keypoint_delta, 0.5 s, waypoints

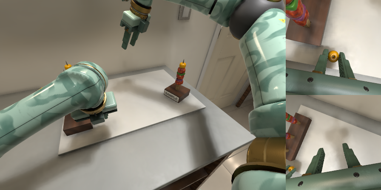R -58 151 528, -36 90 23, 54 0 84, 44. L -146 320 281, -16 90 40, 93 0 38, 25. Base. Head -37 39. Camera 402, 0 62 78, 100 0 0

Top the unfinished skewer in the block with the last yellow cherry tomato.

R500500500 L442403505497500498505500502
